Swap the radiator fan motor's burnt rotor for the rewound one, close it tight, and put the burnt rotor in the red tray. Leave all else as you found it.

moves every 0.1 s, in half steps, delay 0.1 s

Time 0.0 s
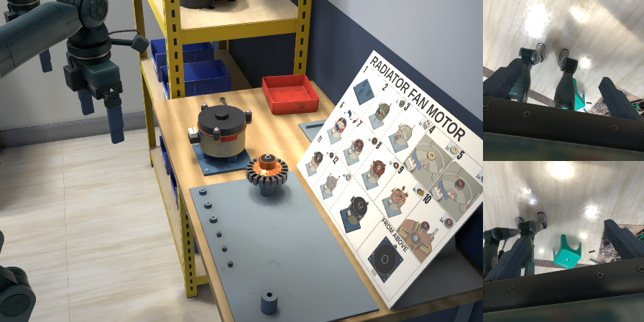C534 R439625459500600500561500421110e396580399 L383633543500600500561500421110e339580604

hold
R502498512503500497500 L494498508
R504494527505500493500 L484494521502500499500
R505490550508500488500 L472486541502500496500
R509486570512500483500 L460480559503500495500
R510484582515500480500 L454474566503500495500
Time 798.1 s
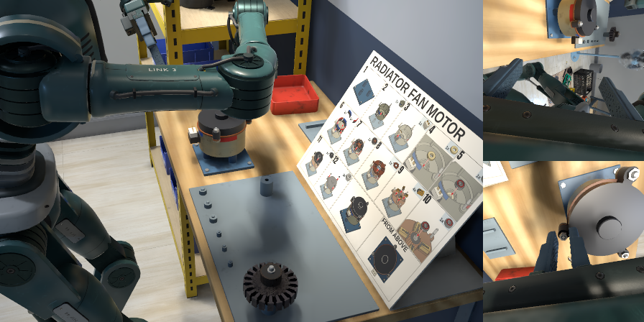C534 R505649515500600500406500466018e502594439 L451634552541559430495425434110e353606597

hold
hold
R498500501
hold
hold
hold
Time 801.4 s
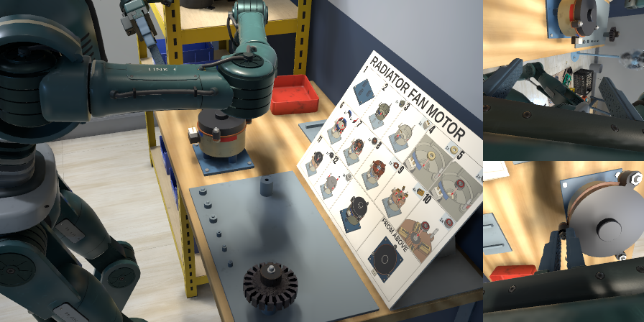C534 R505649515500600500404500472010e502594440 L451634552541559430495425434110e353606597

R500500500500580500500
R500500500500580500500
R500500500500580500500
R500500500500582500500
R500500500500580500500
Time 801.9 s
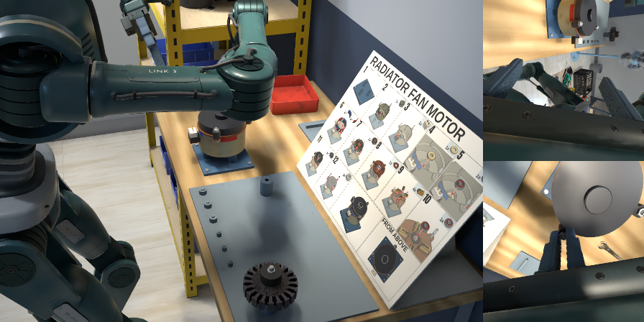C534 R505649515500600500410500544010e502595440 L451634552541559430495425434110e353606597

R500500500500580500500
R500500500500580500500
R500500500500580500500
R500500500500580500500
R500500500500580500500
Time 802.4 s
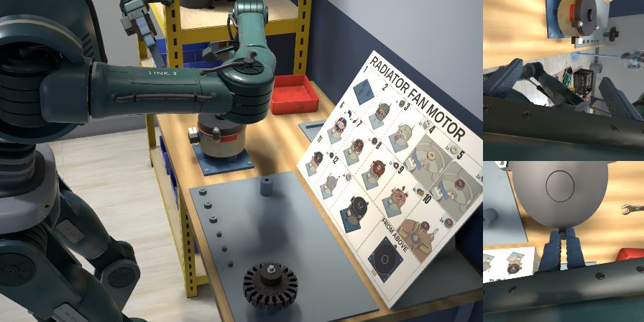C534 R505649515500600500464500593010e502596440 L451634552541559430495425434110e353606597

R500500500500582500500
R500500500500580500500
R500500500500580500500
R500500500500580500500
R500500500501580502500
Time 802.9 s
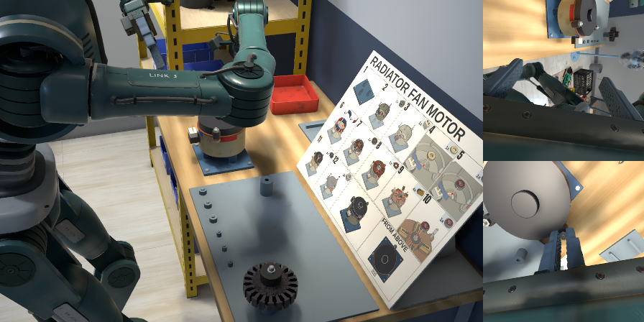C534 R505649515500600500538500593010e502598440 L451634552541559430495425434110e353606597

R500500500501580502500
R500500500500580500500
R500500500499562498500
R500500500500530500500
hold
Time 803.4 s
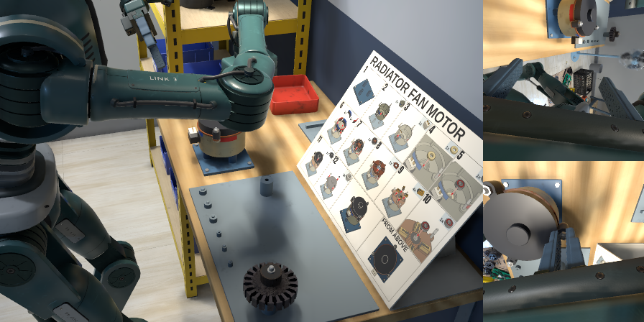C534 R505649515500600500588500547010e502600440 L451634552541559430495425434110e353606597

hold
R500500500500500500507
hold
hold
hold
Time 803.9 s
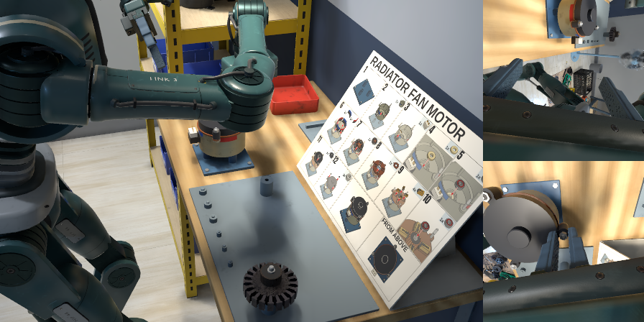C534 R505649515500600500590500543017e502600440 L451634552541559430495425434110e353606597

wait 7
R500500500500486500500
R500500500500462500500
R500500500500444500500
R500500500500438500500
R500500500500438500500
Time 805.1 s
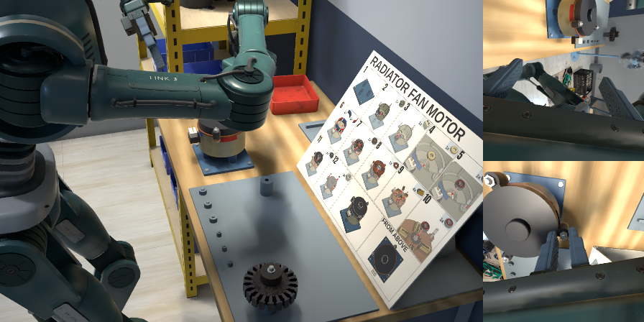C534 R505649515500600500577500564017e502599439 L451634552541559430495425434110e353606597

R500500500500438500500
R500500500500438500500
R498500501500438500500
R498500501500438500500
R501500502500438500500
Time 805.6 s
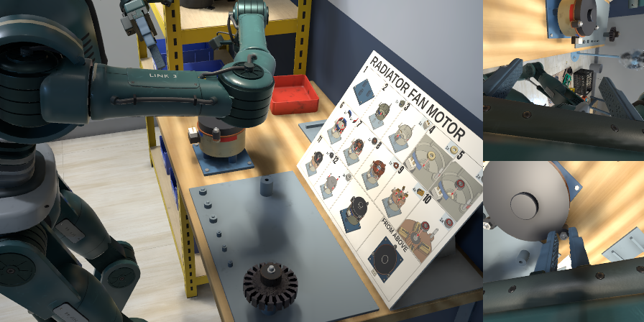C534 R505649515500600500529500596017e502598440 L451634552541559430495425434110e353606597

R501500502500438500500
R500500500500438500500
R499500498500438500500
R502500499500438500500
R500500500500438500500
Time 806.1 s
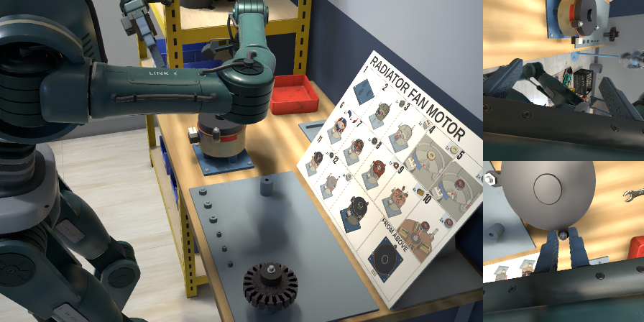C534 R505649515500600500472500596017e502596440 L451634552541559430495425434110e353606597

R500500500500438500500
R500500500501438502500
R500500500501438502500
R500500500502438499500
R500500500502438499500
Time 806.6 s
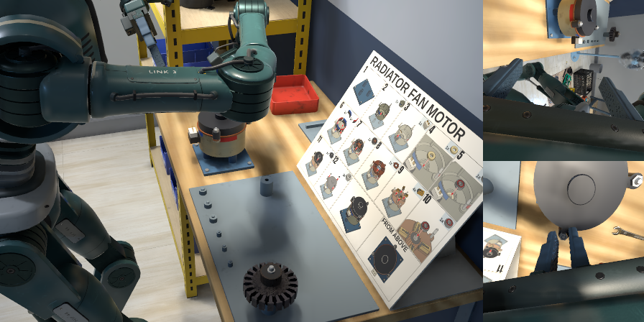C534 R505649515499600500424499565017e502595440 L451634552541559430495425434110e353606597

R502500499500438500500
R500500500500438500500
R498500501500438500500
R498500501500438500500
R500500500500438500500
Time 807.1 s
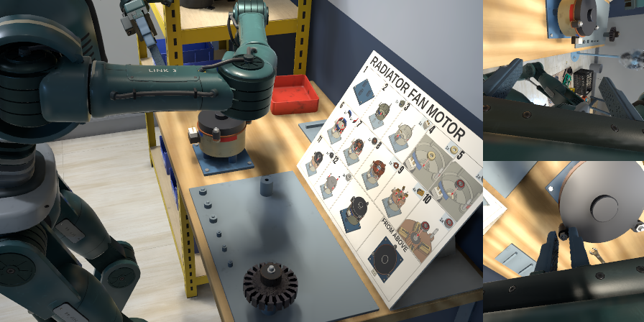C534 R505649515500600500401500512017e502595439 L451634552541559430495425434110e353606597

R500500500500438500500
R500500500500438500500
R500500500500452500500
R500500500500476500500
hold
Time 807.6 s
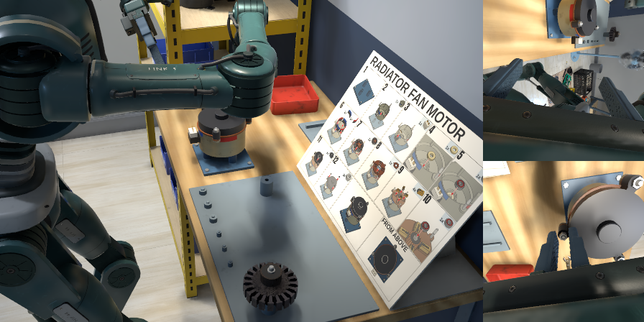C534 R505649515500600500409500459017e502594440 L451634552541559430495425434110e353606597

hold
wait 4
R500500500500500500495
hold
R500500500500500500495
R500500500500500500497
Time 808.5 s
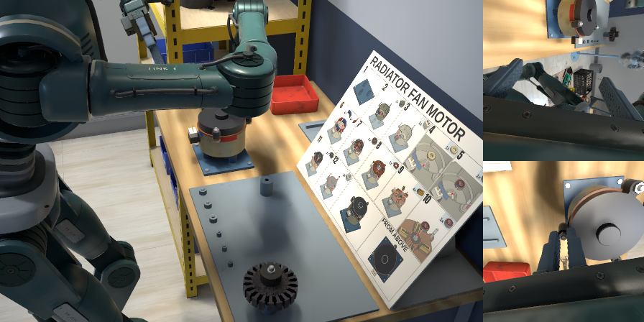C534 R505649515500600500410500456012e502594440 L451634552541559430495425434110e353606597

hold
R499500498500500500497
hold
hold
R500500500
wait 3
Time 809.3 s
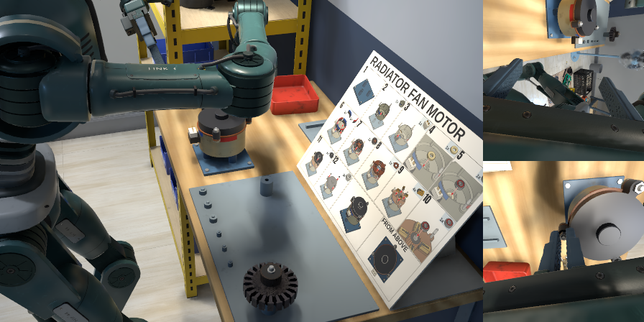C534 R505649515500600500410500456010e502594440 L451634552541559430495425434110e353606597

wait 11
R500500500500518500500
R500500500500550500500
R500500500500572500500
R500500500500580500500
R500500500500580500500
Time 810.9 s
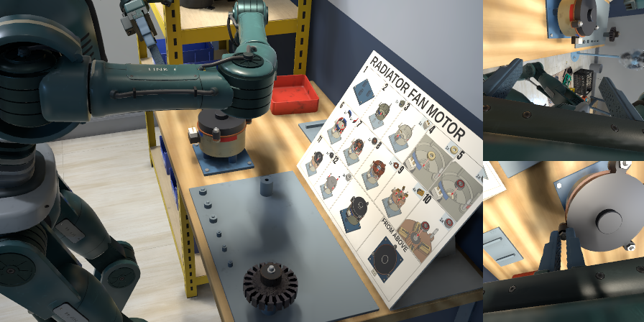C534 R505649515500600500400500494010e502594440 L451634552541559430495425434110e353606597

R500500500500580500500
R500500500500580500500
R500500500500580500500
R500500500500580500500
R500500500500580500500
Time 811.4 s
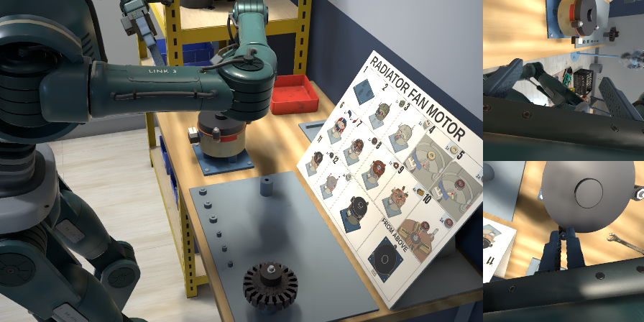C534 R505649515500600500423500563010e502595440 L451634552541559430495425434110e353606597

R500500500500580500500
R500500500500580500500
R500500500500580500500
R500500500500580500500
R500500500500580500500
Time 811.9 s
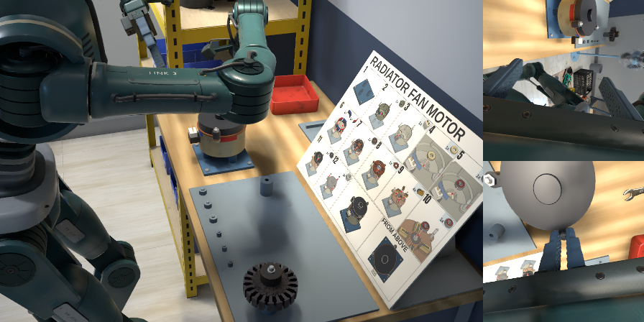C534 R505649515500600500486500599010e502596440 L451634552541559430495425434110e353606597

R500500500500582500500
R500500500500580500500
R500500500500580500500
R500500500500580500500
R500500500500580500500
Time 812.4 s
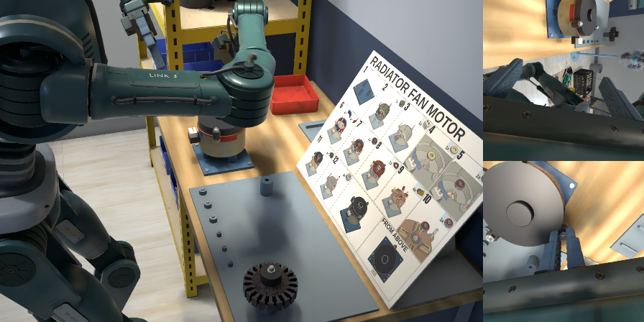C534 R505649515500600500557500582010e502598440 L451634552541559430495425434110e353606597

R500500500500580500500
R500500500500562500500
R500500500500530500500
hold
hold
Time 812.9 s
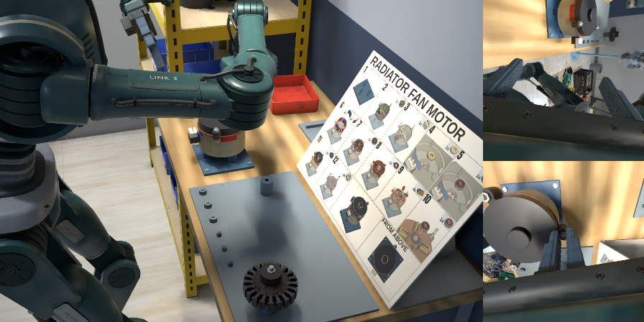C534 R505649515500600500590500544010e502599440 L451634552541559430495425434110e353606597

R500500500500500500508
hold
hold
hold
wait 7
R500500500500486500500
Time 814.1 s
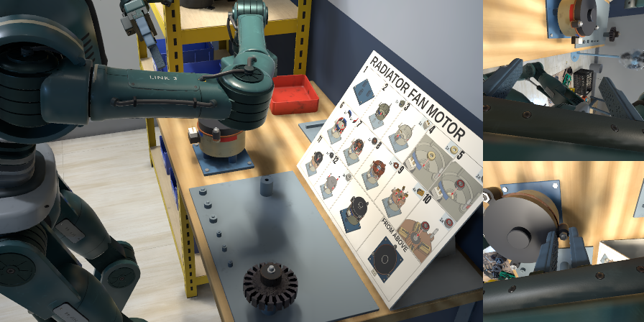C534 R505649515500600500590500544018e502599440 L451634552541559430495425434110e353606597

R500500500500462500500
R500500500500444500500
R500500500500438500500
R500500500500438500500
R500500500500438500500
